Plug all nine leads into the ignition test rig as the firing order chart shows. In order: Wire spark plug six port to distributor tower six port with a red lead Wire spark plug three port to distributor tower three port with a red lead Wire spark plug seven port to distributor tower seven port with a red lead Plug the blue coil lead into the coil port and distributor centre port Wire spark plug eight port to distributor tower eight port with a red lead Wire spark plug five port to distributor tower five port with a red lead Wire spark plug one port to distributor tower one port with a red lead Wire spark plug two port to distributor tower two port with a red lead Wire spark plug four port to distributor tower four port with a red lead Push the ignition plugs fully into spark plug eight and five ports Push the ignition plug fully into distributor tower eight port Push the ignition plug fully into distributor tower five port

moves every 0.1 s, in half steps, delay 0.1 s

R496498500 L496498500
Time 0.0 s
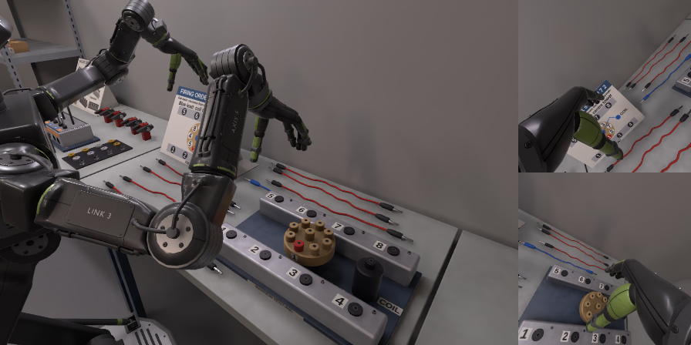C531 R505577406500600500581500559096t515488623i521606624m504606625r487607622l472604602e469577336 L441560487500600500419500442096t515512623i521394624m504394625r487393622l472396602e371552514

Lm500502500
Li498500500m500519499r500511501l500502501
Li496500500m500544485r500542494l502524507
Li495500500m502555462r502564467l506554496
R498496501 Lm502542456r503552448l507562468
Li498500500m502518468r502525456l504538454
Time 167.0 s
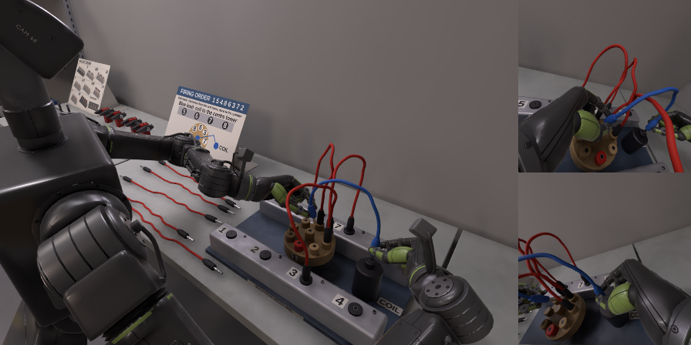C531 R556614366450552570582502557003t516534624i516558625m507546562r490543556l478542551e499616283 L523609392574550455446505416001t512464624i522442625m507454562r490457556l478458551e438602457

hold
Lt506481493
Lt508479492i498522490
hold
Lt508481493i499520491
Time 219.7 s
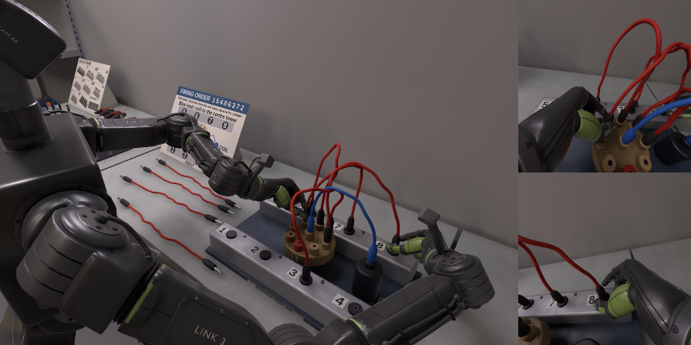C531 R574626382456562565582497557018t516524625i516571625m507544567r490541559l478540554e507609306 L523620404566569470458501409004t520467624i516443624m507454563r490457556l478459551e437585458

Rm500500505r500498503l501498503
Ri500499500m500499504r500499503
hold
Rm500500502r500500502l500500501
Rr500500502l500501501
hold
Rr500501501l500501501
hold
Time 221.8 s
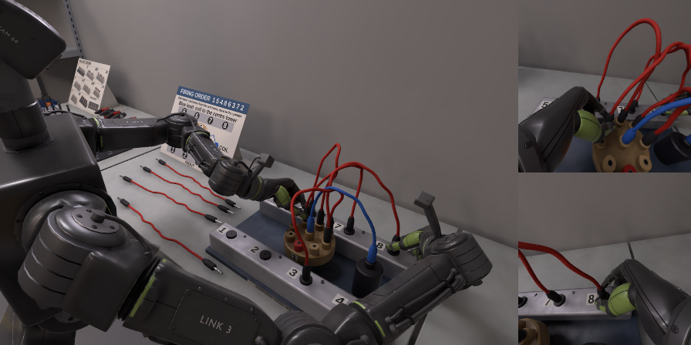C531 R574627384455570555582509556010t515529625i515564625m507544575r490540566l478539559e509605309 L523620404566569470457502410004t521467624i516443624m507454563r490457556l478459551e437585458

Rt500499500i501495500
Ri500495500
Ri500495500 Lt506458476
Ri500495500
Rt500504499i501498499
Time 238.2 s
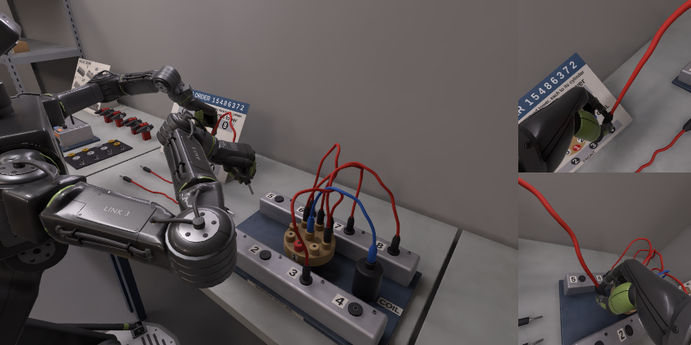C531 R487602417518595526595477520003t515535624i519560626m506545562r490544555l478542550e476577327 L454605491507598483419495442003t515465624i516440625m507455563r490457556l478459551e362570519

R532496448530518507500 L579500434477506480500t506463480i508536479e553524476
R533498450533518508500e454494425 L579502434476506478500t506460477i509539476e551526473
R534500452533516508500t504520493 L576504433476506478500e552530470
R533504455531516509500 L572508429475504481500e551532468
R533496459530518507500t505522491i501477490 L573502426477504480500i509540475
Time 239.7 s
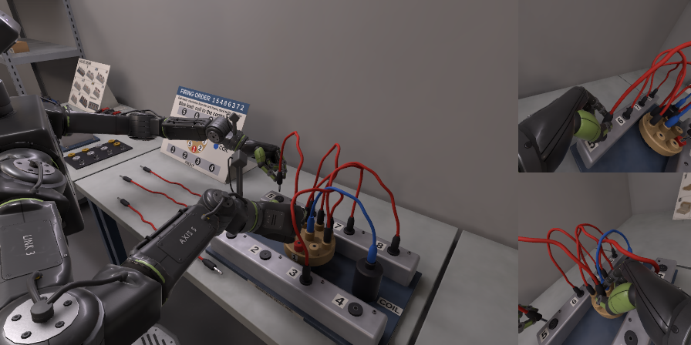C531 R514609389524558578595501470003t517535624i515561625m506545563r490543556l478542550e449569290 L509615439539562432411504454002t515464623i516439625m507455563r490457556l478459551e397595490

R496498500 Lt503482493i504522491
Lt503483494i503520492m500500499r500500499
Rt501519493 Lm500500501
hold
hold
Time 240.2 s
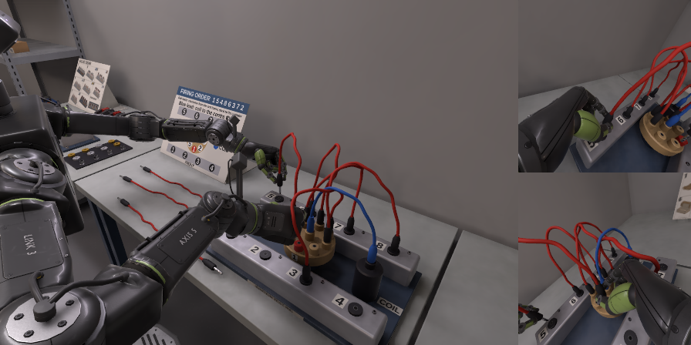C531 R513609389524558578595501470003t517535624i515561625m506545563r490543556l478542550e449569290 L509616439539562432412504454004t515466624i515440625m507455561r490457555l478458550e397596490

R495496503 L496498504
R496496504
L495496503
hold
hold
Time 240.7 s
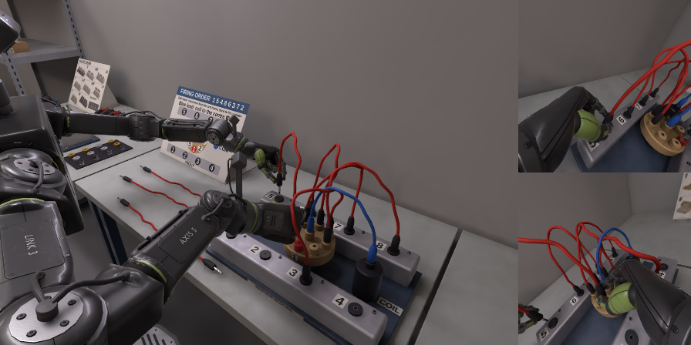C531 R513609389524558578595501470003t516535624i515561625m506545563r490543556l478542550e449570290 L508616440539562432412504454004t515466624i516440625m507454562r490457555l478458550e397596490

R496498500501500497500 L497500499
R496502500502500495500 L496502497
R496506500500500491500 L496504496
R496506500498500487500 L495504494498500501500
R496504502499500489500 L496504496
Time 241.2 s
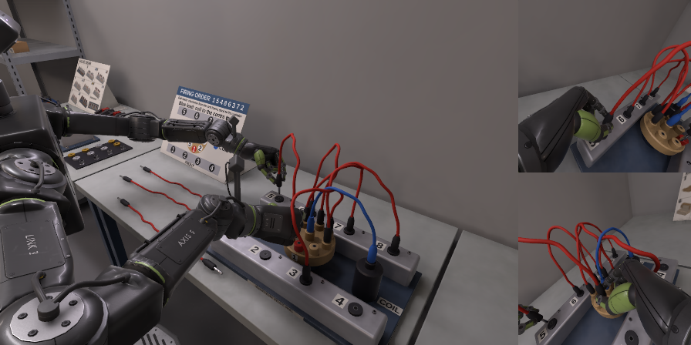C531 R513610389526557578595498470003t516535624i515561625m506545563r490543556l478542550e449570290 L508617439539562432412504454004t515466624i516440625m507454562r490457555l478458550e397596490

R496502502499500494500 L496502497
hold
hold
Rt500519493i504479492
hold
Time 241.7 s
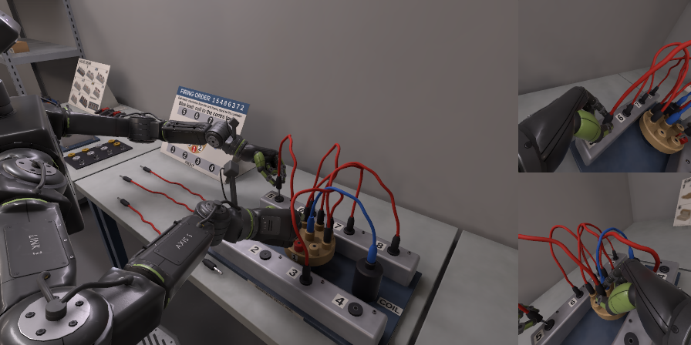C531 R513611389529556578595493470003t516535624i515561625m506545563r490543556l478542550e449570290 L508618438539562431412504454004t515466624i516440625m507454562r490457555l478458550e397597489

hold
R497498499
R497500499 L500498500t502481493m500501501r500500501l501501501
R496502497 L500500500
R496506497t505519493 L497504499
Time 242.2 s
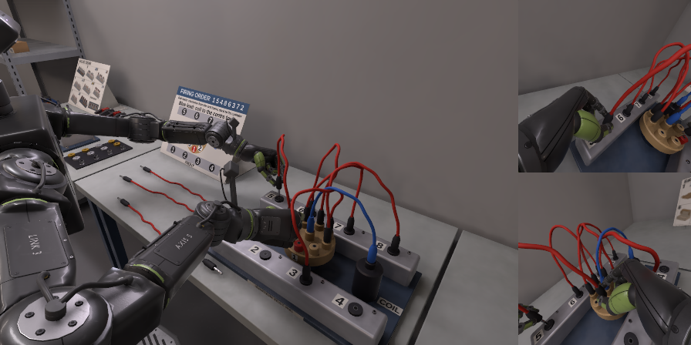C531 R513612389529556578595493470003t513535624i517560626m506545563r490543556l478542550e449570290 L508618438539562431412504453004t515466624i516440625m507455562r490457555l478458550e397597489

R496510497 L496510502
R496512500 L498514501
R496512500 L498512501
R497514499t504524490i503475489 L498508501
Rt504528487i503471486 L498504501
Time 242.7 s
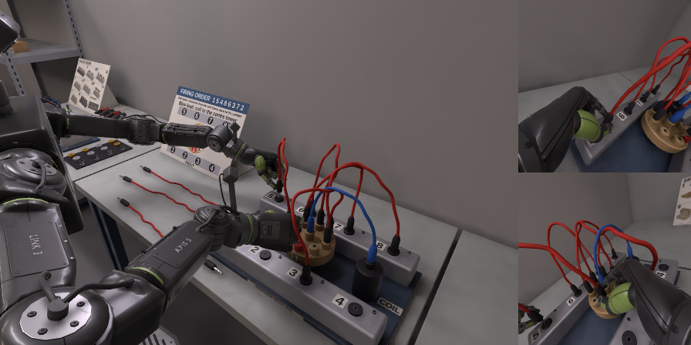C531 R513614388529555578595492470003t516535624i518560626m506545563r490543556l478542550e449571290 L508621438539562431412504454003t515466624i516440625m507455563r490457556l478458551e397598488

Rt504532484i505468483 L498502501499500503500
Rt505536481i507465480
Rt506539479i508461477 L498498501500500500500
Rt506541477i508460475
hold
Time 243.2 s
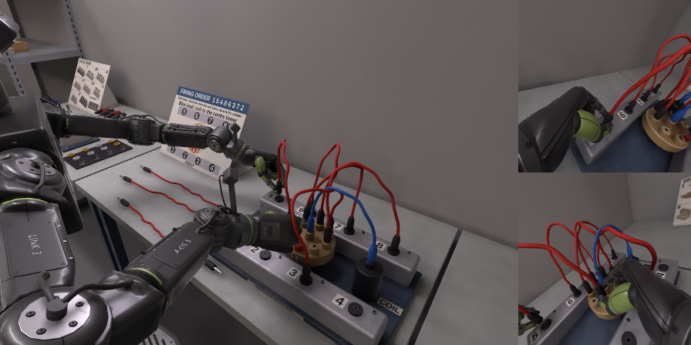C531 R513614388530555578595492470002t516535624i517560625m506545563r490543556l478542550e449571290 L508622439538562431411503454003t515466624i516440625m507455563r490457556l478458551e397598488

R495508503
R495502503
R495492503
R495482503
R495478503t507538479i508462478
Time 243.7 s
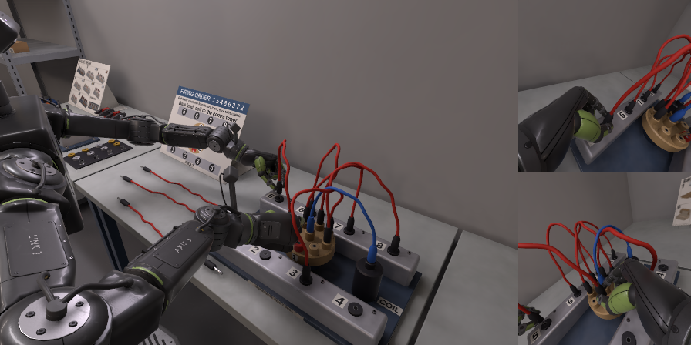C531 R513613388529556578595493470002t515536624i516560625m506545563r490543556l478542550e449570290 L509622438538562431411503454003t515466624i516440625m507455563r490457556l478458551e397598488

R496482500t505531485i506468484m500500499r499501499
Rt504524490i504475489m500500498l500501499
R497494499t503519493i503480492m500500499
Rt504519493l501500500 Lt501481493
Rm500500501l501499501
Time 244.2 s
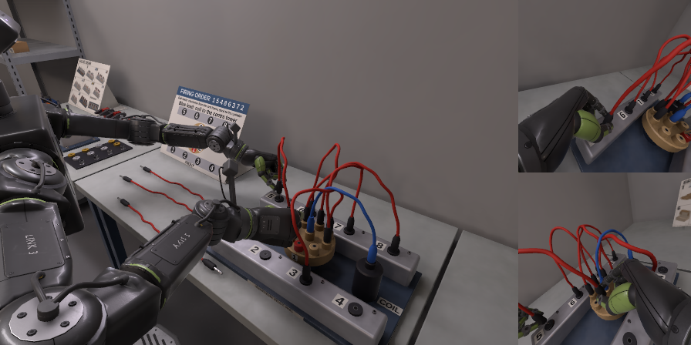C531 R513610388529556578595493470003t515535624i518560625m506545561r489544555l478543550e449570290 L508622439538562431411503454003t515466624i516440625m507455563r490457556l478458551e397599488

hold
hold
hold
R496498502501500502500
R499500503500500504500
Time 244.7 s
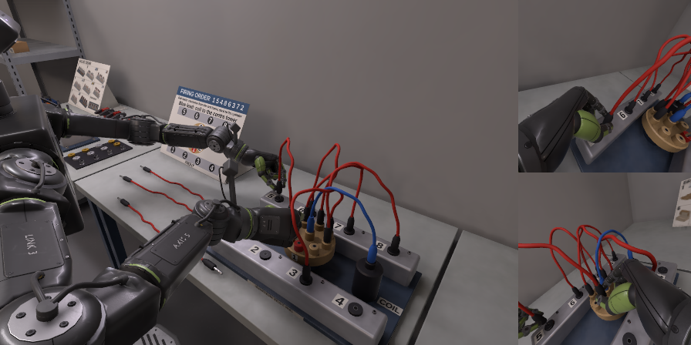C531 R513610388529556578595493470003t516534624i515560625m507545562r489544555l478542550e449569290 L508622439538562431411503454003t515466624i516440625m507455563r490457556l478458551e397598488

R499502503502500508500
R499502503503500510500
R499502503502500508500
R499500503501500506500t501520492r500500501
hold
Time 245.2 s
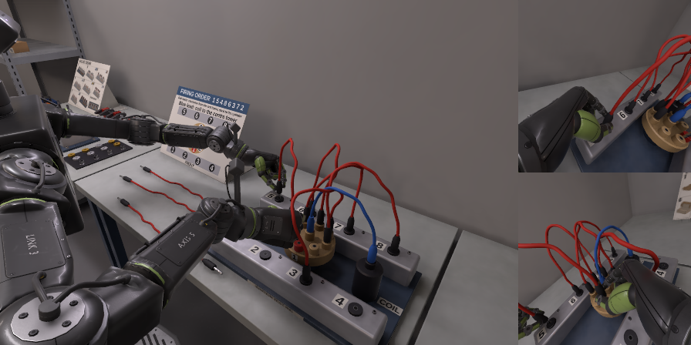C531 R513611389525557579595500470003t517534624i515560625m507545562r489544555l478542550e449570290 L508622439538562431411503454003t515466624i516440625m507455563r490457556l478458551e397598488

hold
hold
hold
R497498499
R497500499
R499502498
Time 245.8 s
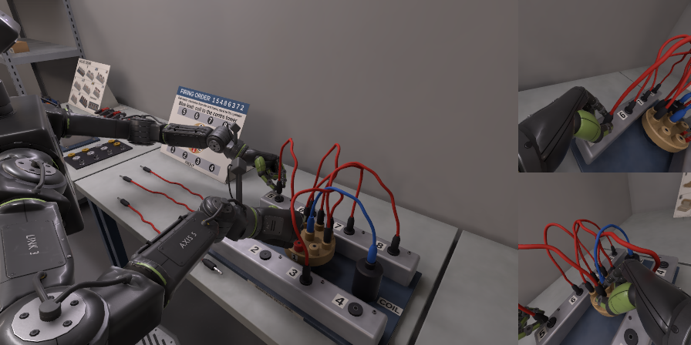C531 R513612389524557579595501470003t516534624i515560625m507545562r490544556l478542551e449570290 L508622439538562431411503454003t515466624i516440625m507455563r490457556l478458551e397598488

R499506498
R497510499
R497512499
R498510501
R498508501
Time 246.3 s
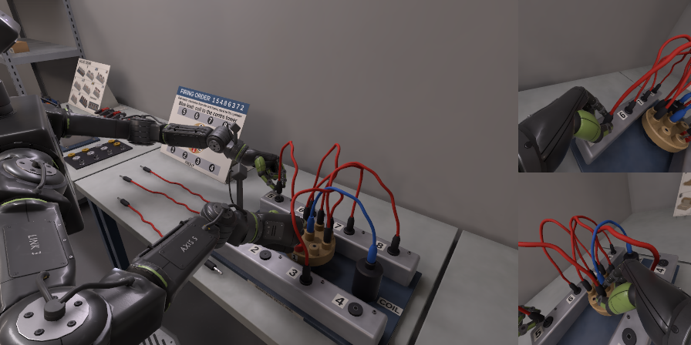C531 R514615388524557579595501470003t516534624i515560625m507545562r490544556l478542551e450570290 L508622439538562431411503454003t515466624i516440625m507455563r490457556l478458551e397598488

R497504499
hold
hold
hold
R496500502497500499500t501523491i504478491 L497502499
R496502504495500498500t502527489i505474489 L499506498
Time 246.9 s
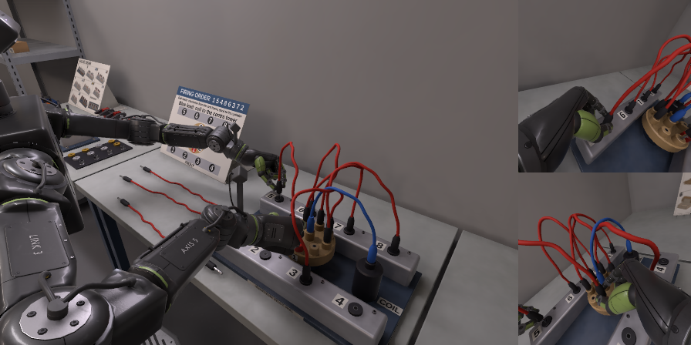C531 R513616388524557579595501470003t516534624i515560625m507545562r490544556l478542551e450571290 L508622439538562431411503454003t515466624i516440625m507455563r490457556l478458551e397598488

R496504504494500496500t502531486i506470486 L499514498
R496504504494500496500t503534483i507466482 L499522498t501477491i505524490
Rt504538480i508463479 L497530499t501472488i505528487
Rt504541477i509459475 L499530498t502468485i507531484
R498506501 L499536498t502465482i507534481
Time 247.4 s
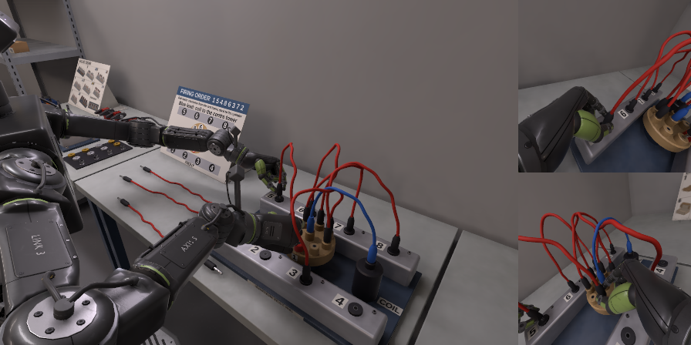C531 R513616389526560576595498470002t516535624i516560625m506545562r490544556l478542551e451571291 L509624438539561431412504454003t516466624i516440625m507455563r490457556l478458551e397600487

R498510501 L499538498t504461478i508537478
R501516502i509459474 Lt504459476i508538476
R499520503 L498520496t504459477
R499522503 L498512496
R501528502 L500504496
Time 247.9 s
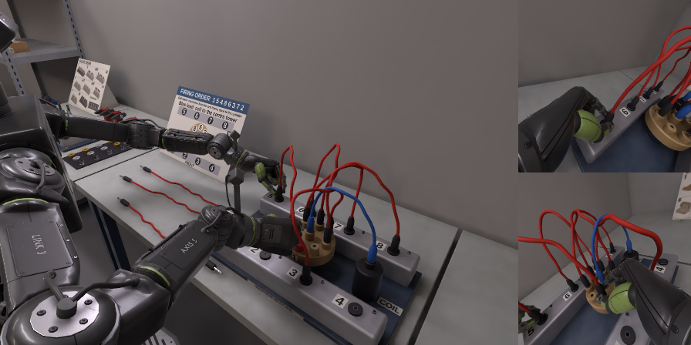C531 R513618389526559576595497470002t516536623i516561625m506545562r490544556l478542551e451572292 L509627439539561431412504454002t518465624i516440625m507455563r490457556l478458551e396601486

R499532503 L500496496e504490503
R499528503 L500492496
L500492496
R500514500 L499492498
R498506501 L499492498
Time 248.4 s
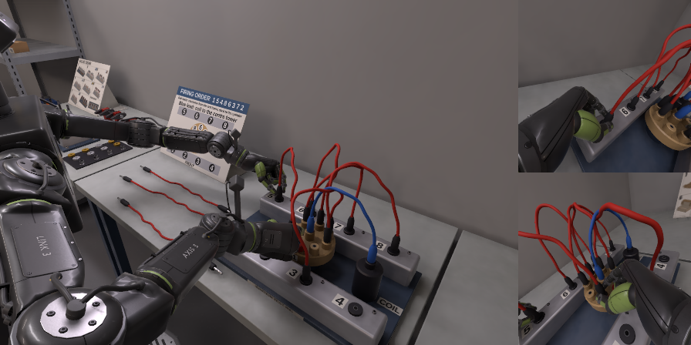C531 R513621389526559576595497470002t518536624i516561625m506545562r490544556l478542551e451573292 L509626438538562431412503453002t516465624i516440625m507455563r490457556l478458551e397600487

R498496501
R498490501 L499492498
R498488501t505540477i509459475
R498488501
hold
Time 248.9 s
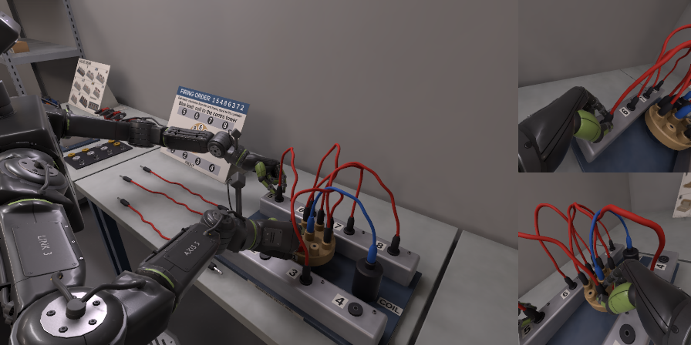C531 R513621389525560576595498470002t516536624i516561625m506545562r490544556l478542551e451573292 L509626438538562431411502454002t516465624i516440625m507455563r490457556l478458551e397600487

hold
L499496498
L498500496
L498508496t507460477
L498518496
L498524496
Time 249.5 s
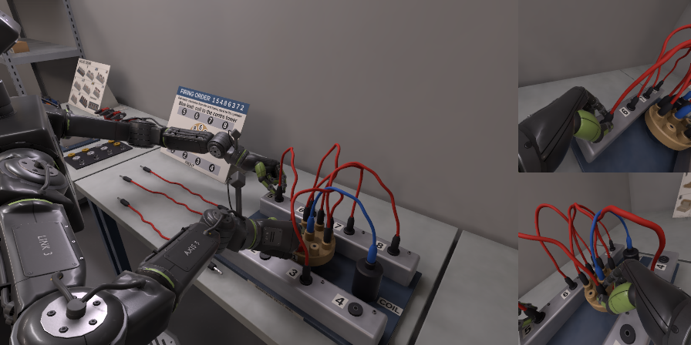C531 R513620389525560576595498470002t515536623i515561625m507545562r490544556l478542551e451573292 L509626439538561431412503454002t517465624i516440624m507455563r490457556l478458551e396601487

L500530496
L500532496
L499530494t503459477
L498522492
L496516493
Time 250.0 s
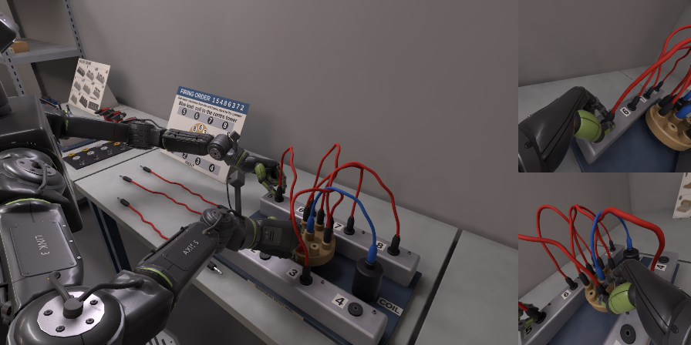C531 R513620389525560576595498470002t515536623i515561625m507545562r490544556l478542551e452573292 L509627439539560431412504454002t520465624i517441624m507455563r490457556l478458551e396601487

Rt508539477 L498506492
L498498492
L498494492
L496492493
L496492493
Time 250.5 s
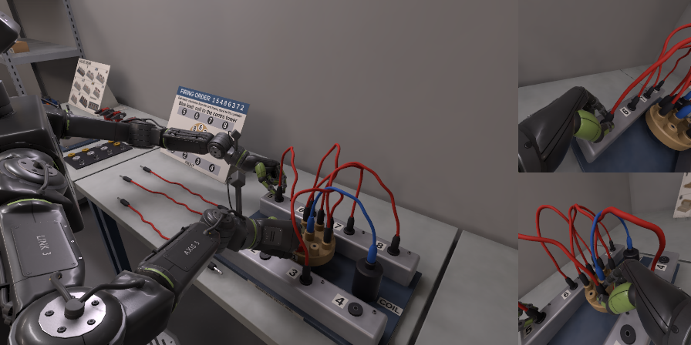C531 R513620389525560576595498470002t515536623i515561625m507545562r490544556l478542551e451573292 L509627439538562431412503453002t518465624i516441624m507455563r490457556l478458551e396601487

hold
hold
R497500499t509540476 L497498495
R499508498 L497504495
R499516498 L497514495
